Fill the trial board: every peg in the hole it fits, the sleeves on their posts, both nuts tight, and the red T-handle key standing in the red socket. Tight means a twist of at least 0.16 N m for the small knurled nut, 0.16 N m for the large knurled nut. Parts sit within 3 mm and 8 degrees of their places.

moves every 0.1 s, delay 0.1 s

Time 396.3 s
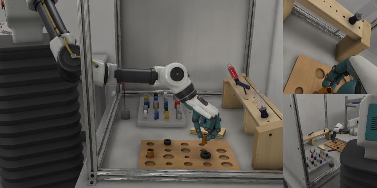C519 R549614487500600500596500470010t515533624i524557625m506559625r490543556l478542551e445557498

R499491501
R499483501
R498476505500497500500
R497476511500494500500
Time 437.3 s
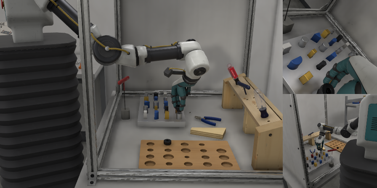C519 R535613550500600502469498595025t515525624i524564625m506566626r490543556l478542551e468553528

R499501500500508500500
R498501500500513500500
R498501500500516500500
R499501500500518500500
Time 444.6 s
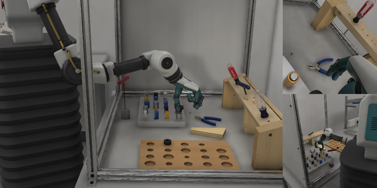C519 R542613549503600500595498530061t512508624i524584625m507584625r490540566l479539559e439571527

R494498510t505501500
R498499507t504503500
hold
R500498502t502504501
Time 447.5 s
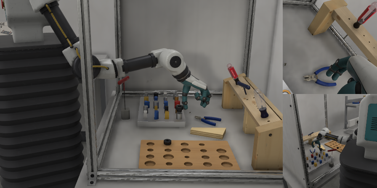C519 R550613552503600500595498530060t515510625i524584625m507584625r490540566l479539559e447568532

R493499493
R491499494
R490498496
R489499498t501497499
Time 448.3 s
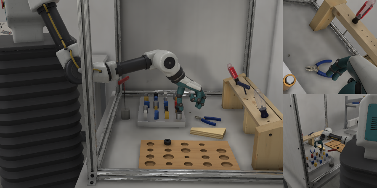C519 R544613549503600500595497531059t511510623i524584625m507584625r490540566l479539559e441570527

R490498508t507496501
R492498510
R494499510t507501501
R497499507t505504501
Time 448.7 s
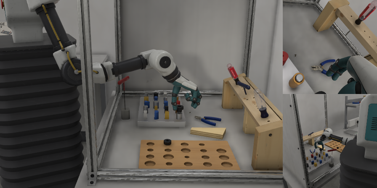C519 R540613552503600500595498531066t516504624i524584625m507584625r490540566l479539559e438572529

Rt503505500
Rt501506500
Rt500507500
Rt499507500
R501497502t498508500
R502497503t498508500
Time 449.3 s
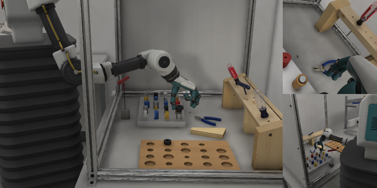C519 R540613552502600500595498530064t519505624i524584625m507584625r490540566l479539559e438572530

R502497505t497509500
R503497507t497510500
R504497509500500500500t498511500
R505497510t499513500
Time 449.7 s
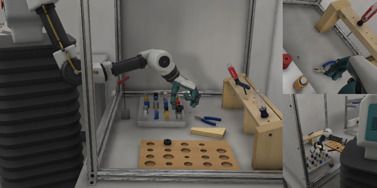C519 R540613554502600500595498530066t515504624i524584625m507584625r490540566l479539559e439572532

R507497510t500514500
R509496508t499515500
R510497506t498515499
R510498503t496512499
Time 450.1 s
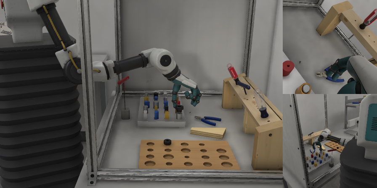C519 R543613558502600500595498530058t518511625i524584625m507584625r490540566l479539559e441571535

R509498501t495506499
R507499500t496500500
R507498500t499493501
R507498499t501491501
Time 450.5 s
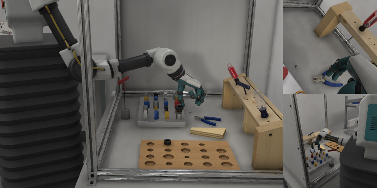C519 R547613558502600500595498530050t513519624i524584625m507584625r490540566l479539559e445570536

R506498497t502491500
R505498495
R504499494t501497500
R502499493
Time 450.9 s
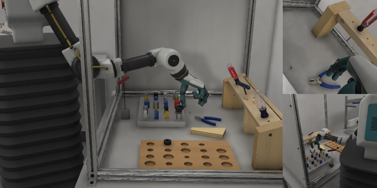C519 R550613556502600500595498530059t515511624i524584625m507584625r490540566l479539559e447569535

R501498493
R499498493t499498500
R498498492
R496498493
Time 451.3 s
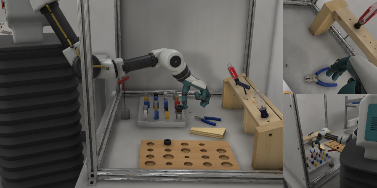C519 R550613553502600500595498530059t515510624i524584625m507584625r490540566l479539559e448568533

R494499493t499497500
R492499494
R491499495
R490499497t501495500
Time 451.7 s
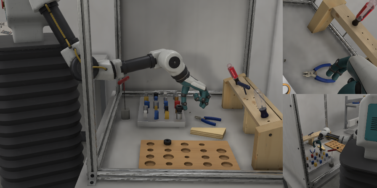C519 R548613550502600500595498530059t514511624i524584625m507584625r490540566l479539559e445569529

R490499499
R490498501t503496500
R490499502t504496500
R491498504t505496500
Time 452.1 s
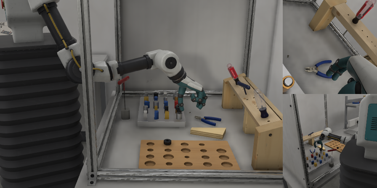C519 R545613549502600500595498531060t512509624i524584625m507584625r490540566l479539559e442570528

R491498506t506497500
R492498508t507499500
R494498509
R496498510t507502500
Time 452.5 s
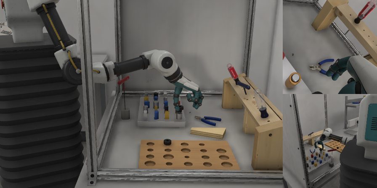C519 R542613550502600500595498531065t512504624i524584625m507584625r490540566l479539559e440571529

R498498508t507505501
Rt507507501
Rt505508501
Rt504509500
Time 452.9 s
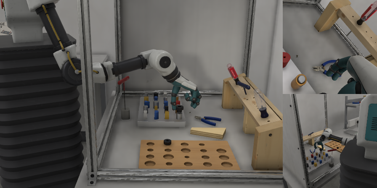C519 R541613552502600500595498531066t517503624i524584625m507584625r490540566l479539559e439572530

Rt502510500
Rt501511500
Rt501512500
Rt500513500
R502497503t500514500
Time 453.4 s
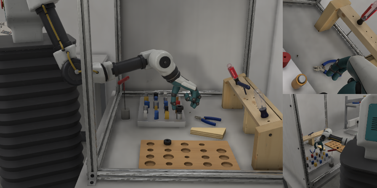C519 R540614552502600500595499530065t517505624i524584625m507584625r490540566l479539559e439572530

R502496505t499514500
R503496507t499515500
R504496508t500516500
R505496509
R506497510t500517499
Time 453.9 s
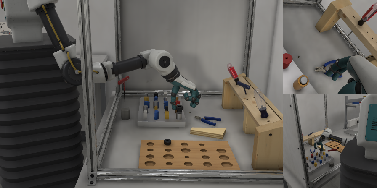C519 R540613554501600500595499530064t516505624i524584625m507584625r490540566l479539559e439572532

R508497509t499518499
R510497508t497517499
R510497506t495513499
R510497504t494506499
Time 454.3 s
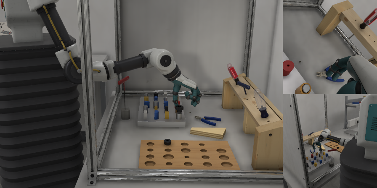C519 R543613558502600500595498530050t519520624i524584625m507584625r490540566l479539559e442571535

R508498502t495499500
R507497502t499490501
R507497501t501488501
R507498499t502489500
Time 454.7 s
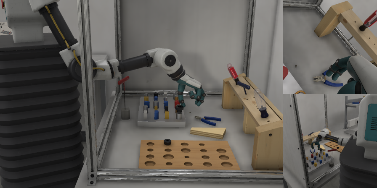C519 R547613558502600500595498530052t514518624i524584625m507584625r490540566l479539559e445570537

R506498497t501494500
R505498496
R504498495
R503499494
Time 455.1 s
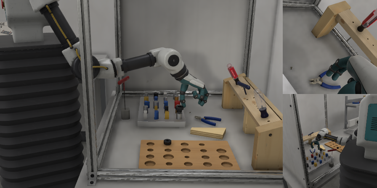C519 R550613556502600500595498530060t515510624i524584625m507584625r490540566l479539559e447569536

R501498494
R500498494
R498498493
R496499493
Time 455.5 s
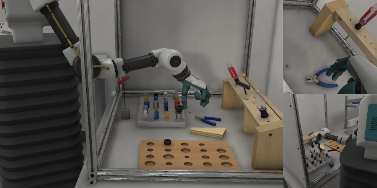C519 R551613554502600500595498530060t515510624i524584625m507584625r490540566l479539559e448568533

R495499493
R493499494
R492499495t499496500
R490498497t500495500
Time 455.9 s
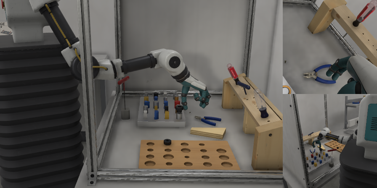C519 R549613551502600500595498530056t514514624i524584625m507584625r490540566l479539559e446569530

R489499498t501493500
R489499500t502491500
R489499502t504490500
R489499504t505490500
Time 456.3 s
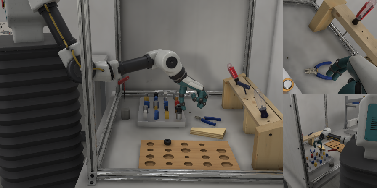C519 R546613549503600500595498531056t511513624i524584625m507584625r490540566l479539559e443570528

R490499506t507492500
R491499508t509495500
R493499509t510499500
R495498510t510502501
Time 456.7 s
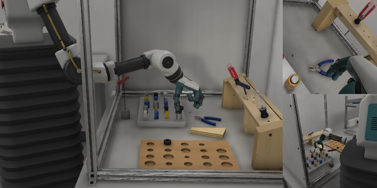C519 R542613551502600499595498531067t511502624i524584625m507584625r490540566l479539559e440571529

R498498511t509504501
R500498511t507507500
R502498510t503509500
R503498509t500510500
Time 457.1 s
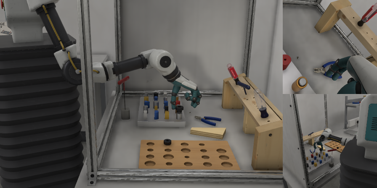C519 R541613554502600500595498530067t521503624i524584625m507584625r490540566l479539559e440572532

R504498507t498509500
R505498506t496508500
R506498506t494507500
R507498505t493505500
